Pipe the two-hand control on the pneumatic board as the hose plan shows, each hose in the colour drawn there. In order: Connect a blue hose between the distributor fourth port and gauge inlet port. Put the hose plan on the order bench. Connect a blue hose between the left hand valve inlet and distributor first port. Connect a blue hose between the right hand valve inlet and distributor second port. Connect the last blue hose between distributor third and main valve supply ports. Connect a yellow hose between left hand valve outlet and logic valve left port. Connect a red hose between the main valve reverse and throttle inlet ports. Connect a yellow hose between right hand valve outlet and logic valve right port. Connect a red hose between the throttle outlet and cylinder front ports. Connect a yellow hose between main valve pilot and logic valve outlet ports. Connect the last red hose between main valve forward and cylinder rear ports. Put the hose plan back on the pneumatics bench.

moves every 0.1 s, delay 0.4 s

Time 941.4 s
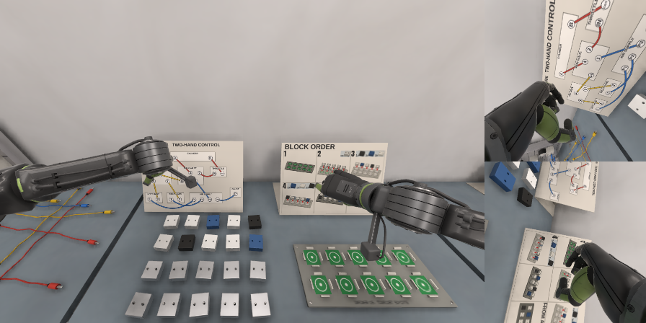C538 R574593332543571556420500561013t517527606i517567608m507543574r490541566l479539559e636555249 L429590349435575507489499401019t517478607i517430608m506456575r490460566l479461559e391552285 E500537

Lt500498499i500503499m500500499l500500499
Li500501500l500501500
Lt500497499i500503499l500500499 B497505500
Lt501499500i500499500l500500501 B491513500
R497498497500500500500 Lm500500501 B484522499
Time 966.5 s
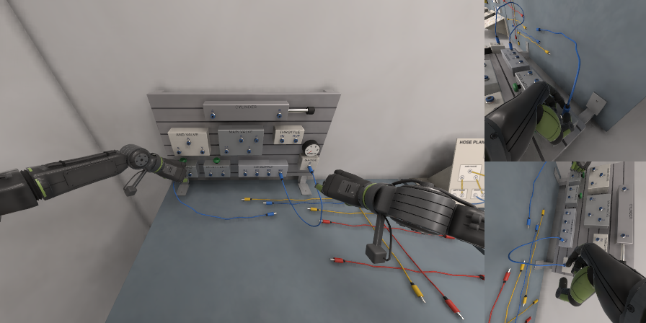C538 R574592331541571557419500559013t517527606i517567608m507543574r490541566l479539559e636555248 L435615375475571566408462505002t519467607i518443607m506455563r490457556l478458551e389553284 E500537

L499498497
hold
hold
L499498496
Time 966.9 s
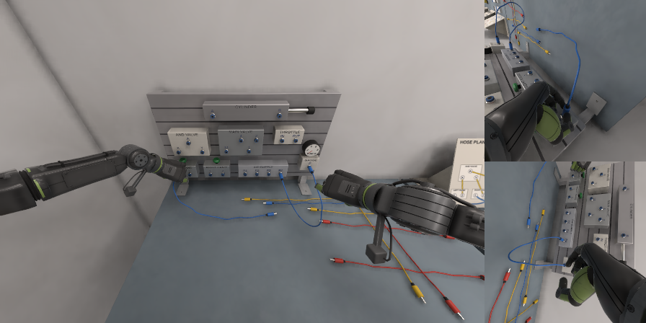C538 R574592331541571557419500559013t517527606i517567608m507543574r490541566l479539559e636555248 L435615375475571566408462505002t519467607i518443608m506455563r490457556l478458551e389553283 E500537

hold
L500499496
hold
hold
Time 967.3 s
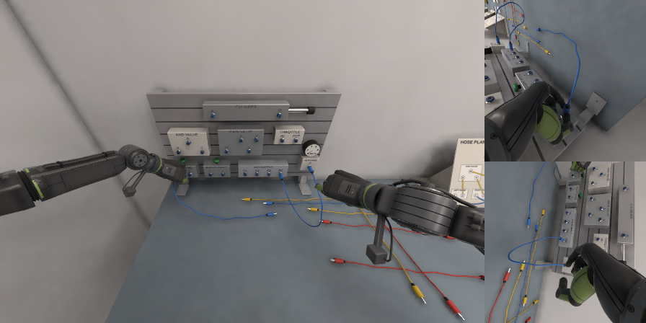C538 R574592331541571557419500559013t517527606i517567608m507543574r490541566l479539559e636555247 L435615375475571566408462505002t518467607i518443608m506455563r490457556l478458551e389553282 E500537

Lt500491495i502510494
L500498497t501500500i500501500
Lt500502500i500498500
Lt500505500i499496499
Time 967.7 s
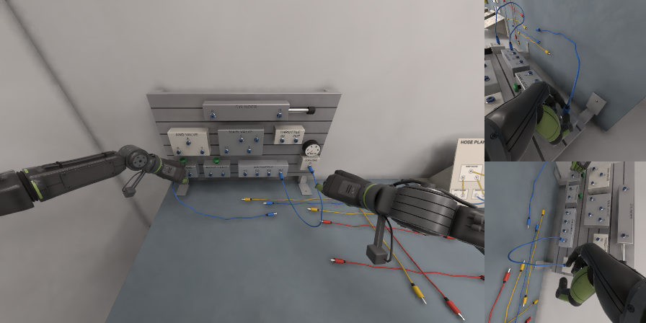C538 R574592331541571557419500559013t517527606i517567608m507543574r490541566l479539559e637555247 L435615374475570566408462505002t518467607i518443608m506455563r490457556l478458551e388552282 E500537

Lt499508501i499491499m500501503r500501502l500501501
Lt500506500i499491499m500500506r500502504l501503503
Lt500502499i499495500m500502507r500501503l500501503
Lt500499499i500499500m500500506r500501506l501501505
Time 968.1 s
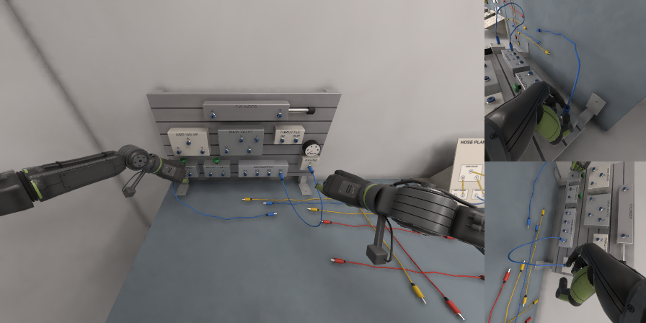C538 R574592331541571557419500559013t517527606i517567608m507543574r490541566l479539559e637555248 L435615374475571566408462505004t518468607i518441609m506455563r490457556l478458551e388552282 E500537

Lm500500505l501501504
L500499499r500501505l501501504
R499499499 Lm500500503r500500502
R494502501500503500500 L501496498r500500502l500500502
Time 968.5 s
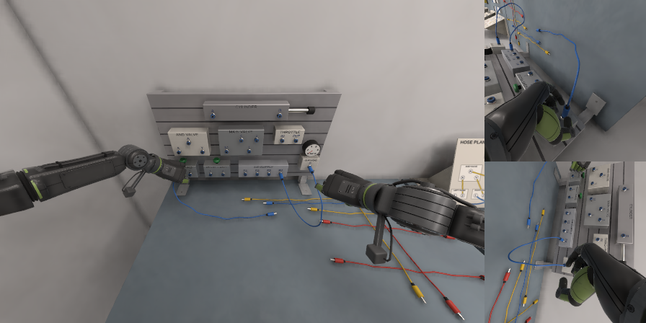C538 R574592331541571557419500559013t517527606i517567608m507543574r490541566l479539559e637555248 L435615374475571566408462505014t517474607i517433608m506457569r490459560l478460554e388552282 E500537

R488505504500506500500 L503491496
R481509507500510500500 L505487495
R476512509500513500500 L506484493
R472514511500514500500 L504483489
